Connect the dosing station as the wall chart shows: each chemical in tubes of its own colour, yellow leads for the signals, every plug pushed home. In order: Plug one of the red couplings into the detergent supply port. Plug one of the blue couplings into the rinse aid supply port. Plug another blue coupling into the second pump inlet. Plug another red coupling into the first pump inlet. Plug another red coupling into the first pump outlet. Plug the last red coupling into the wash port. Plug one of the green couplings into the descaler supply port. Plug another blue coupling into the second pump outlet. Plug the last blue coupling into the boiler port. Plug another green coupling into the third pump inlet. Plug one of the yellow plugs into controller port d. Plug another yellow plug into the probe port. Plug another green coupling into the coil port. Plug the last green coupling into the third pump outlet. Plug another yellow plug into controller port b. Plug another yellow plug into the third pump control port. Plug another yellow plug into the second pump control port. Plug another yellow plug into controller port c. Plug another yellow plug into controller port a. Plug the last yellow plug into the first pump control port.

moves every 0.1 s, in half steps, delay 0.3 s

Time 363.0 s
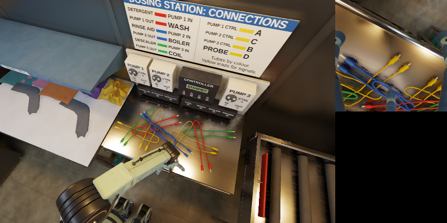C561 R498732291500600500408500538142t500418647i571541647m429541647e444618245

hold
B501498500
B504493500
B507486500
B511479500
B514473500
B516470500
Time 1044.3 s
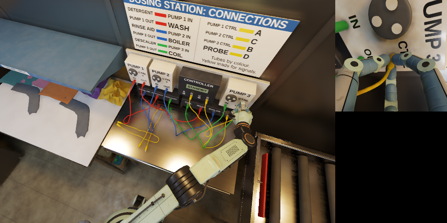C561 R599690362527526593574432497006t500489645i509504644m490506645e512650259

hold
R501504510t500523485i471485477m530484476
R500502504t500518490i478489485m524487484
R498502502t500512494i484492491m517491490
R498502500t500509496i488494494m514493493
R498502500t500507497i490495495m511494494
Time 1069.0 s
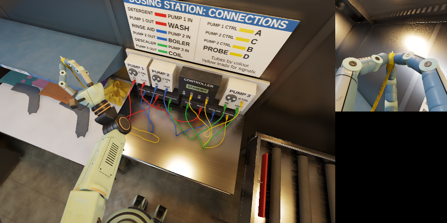C561 R421590341447439559578492562010t500487646i511507645m489507645e452604220

hold
hold
hold
hold
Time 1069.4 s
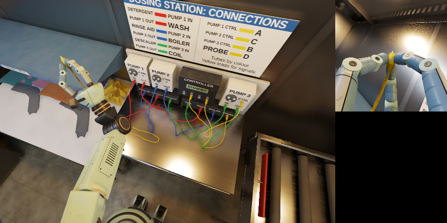C561 R421590341447439559578492562010t500487646i511507645m489507645e452604220

hold
hold
hold
hold
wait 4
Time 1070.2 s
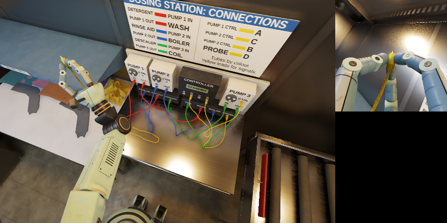C561 R421590341447439559578492562010t500487646i511507645m489507645e452604220

hold
hold
hold
hold
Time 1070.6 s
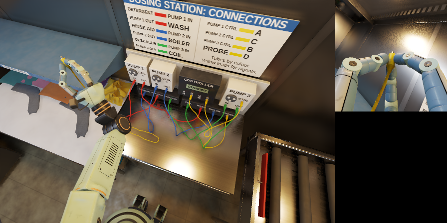C561 R421590341447439559578492562010t500487646i511507645m489507645e452604220

hold
hold
hold
hold
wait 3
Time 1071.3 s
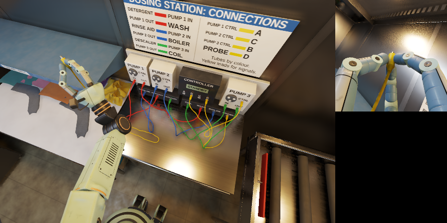C561 R421590341447439559578492562010t500487646i511507645m489507645e452604220

hold
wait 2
Rt500502499m504499499
hold
hold
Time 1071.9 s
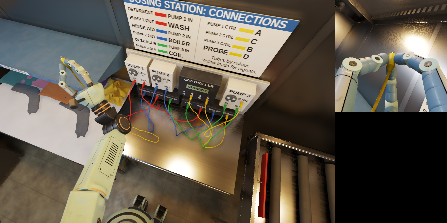C561 R421590341447439559578492562010t500487646i511507645m489507645e452604220

Rm504498498
hold
hold
hold
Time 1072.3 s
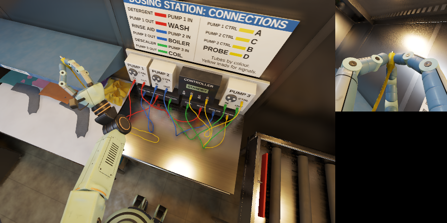C561 R421590341447439559578492562010t500487646i511507645m489507646e452604220

hold
hold
hold
hold
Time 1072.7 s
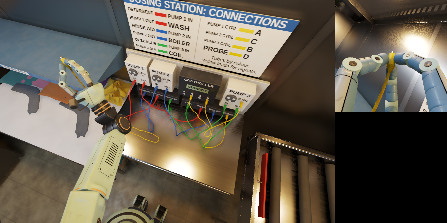C561 R421590341447439559578492562010t500487646i511507645m489507646e452604220

hold
hold
hold
hold
hold
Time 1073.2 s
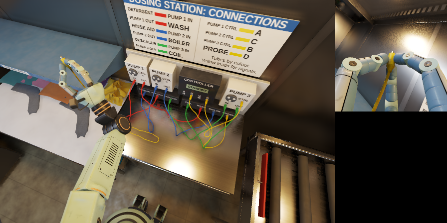C561 R421590341447439559578492562010t500487646i511507645m489507646e452604220

hold
hold
hold
hold
Rm503497498
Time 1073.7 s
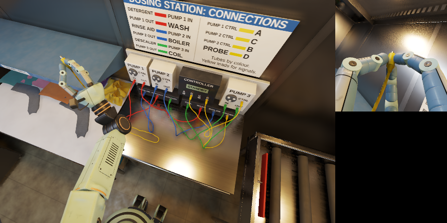C561 R421590341447439559578492562010t500487646i511507645m489507646e452604220

hold
hold
hold
hold
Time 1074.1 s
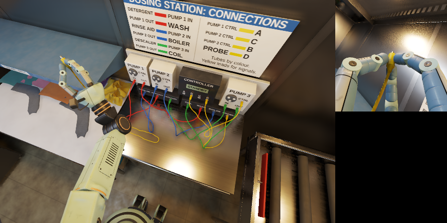C561 R421590341447439559578492562010t500487646i511507645m489507646e452604220

hold
R502506500498500500500
R502512502
R502516504496500500500
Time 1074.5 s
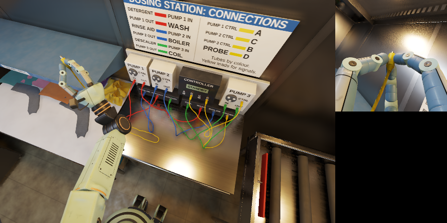C561 R421590341447439559578492562010t500487646i511506645m489506646e452604220

R503522510494502499500
R508528519494502499500
R514532525492502497500
R517530532485498489500
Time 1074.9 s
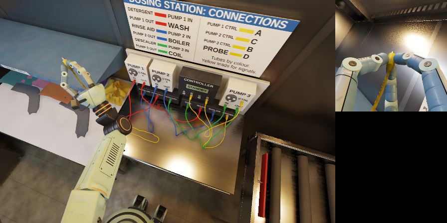C561 R421592341447440560578493562010t500487646i511506645m489506646e452604220

R519524534476496480500
R521522536470498477500
R525524538468500477500t501503498i497498498m505497497
R526526542468502479500t501504498i496498498m506496497
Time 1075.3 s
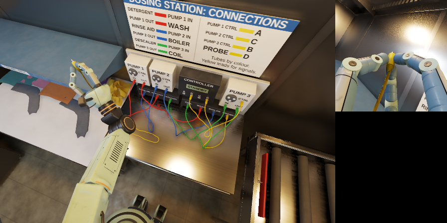C561 R423599346445447565578495562010t500487646i511506645m489506646e452604224

R528526545467506481500t501504498
R532528547467510481500t501504498i496498498
R534530547467512483500t501504498
R536534547467516487500t501504498
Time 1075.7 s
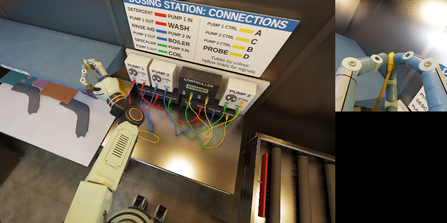C561 R428605355438472573577496564009t500487645i511506645m489506645e452604225

R536536547469520489500t501504498
R538540547469522489500
R540544548471524491500
R542548546472528494500
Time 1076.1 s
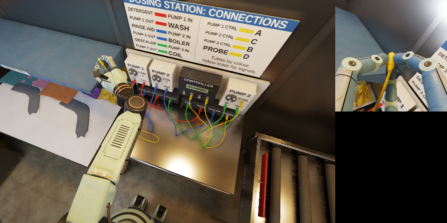C561 R436613366443499582582502557009t500487645i511506645m490506645e453605230

R543552542476530494500
R541552538480530496500
R541554536482532496500
R541558534484532499500
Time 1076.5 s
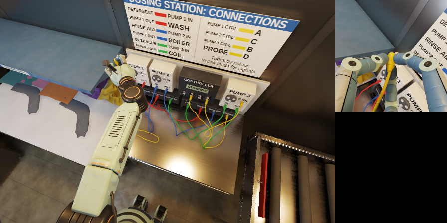C561 R446623376459521589591507541009t500487645i511506645m490506645e454607236

R544560530488530499500
R546564524492530497500
R544564520496526498500
R545568516498524498500
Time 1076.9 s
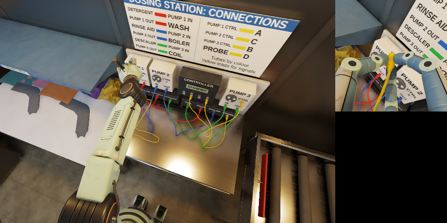C561 R456635385480534592598509518009t500487645i511506645m490506645e455608241

R545570514498524498500t501503499i497498499m504496497
R543572512498522496500t501503499
R543572510501522494500t501504498i496497498m505496496
R544574506501522492500t501504498m505496497
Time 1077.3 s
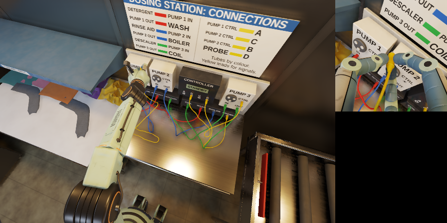C561 R466649390499538593600508497009t500487645i511506645m490506645e455611247

R542574504501522492500t501504498i496498498
R542576502503520490500
R540576499505520490500
R538570501509516493500t501503499i497498499m503497498
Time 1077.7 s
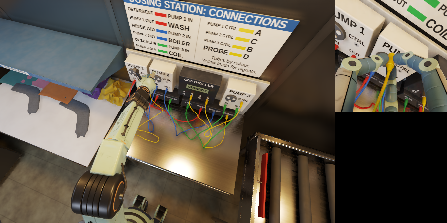C561 R476664392516538591598505481009t500487645i511506645m490506645e456613253

R536566503515510493500i498499499
R530556505516502495500t501502499m502498499
R522540506514498499500
R517528510510498501500
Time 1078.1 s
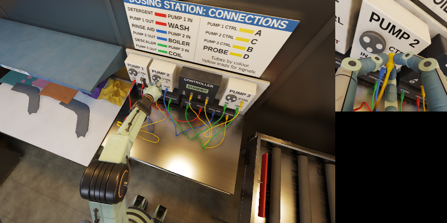C561 R485680392530533589595500468009t500487645i511506645m490506645e457618260

R511522509
R507512507
hold
hold
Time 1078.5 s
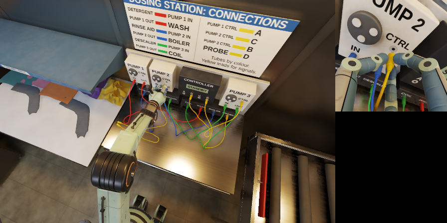C561 R491689394531523592595501468010t500486646i511506645m489506645e460623267

hold
hold
hold
hold
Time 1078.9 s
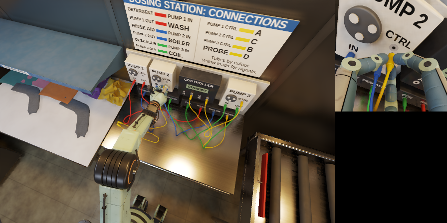C561 R492691395531523592595502468010t500486646i511506645m489506645e460624269

hold
hold
hold
hold
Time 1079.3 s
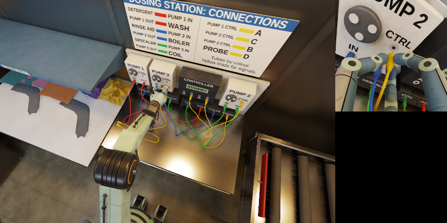C561 R492691395531523592595502468010t500486646i511506645m489506645e460624269

hold
R505500508506498497500
R509500515512494495500
hold
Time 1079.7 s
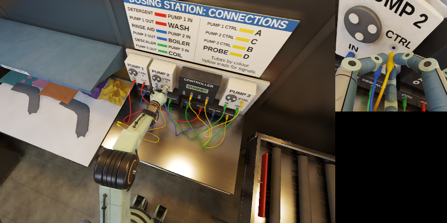C561 R492691395531523592595502468010t500486646i511506645m489506645e460624269

hold
Ri499498499
hold
hold
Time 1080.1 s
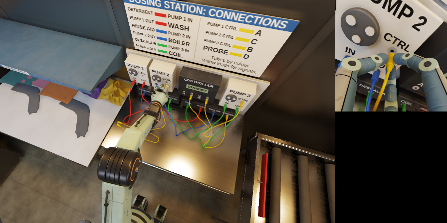C561 R493691397529517594595501470010t500486646i511506645m489506645e462626271

hold
hold
hold
hold
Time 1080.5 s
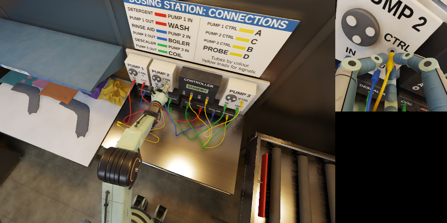C561 R493691397529517594596501470010t500486646i511506645m489506645e461626271

hold
hold
hold
hold
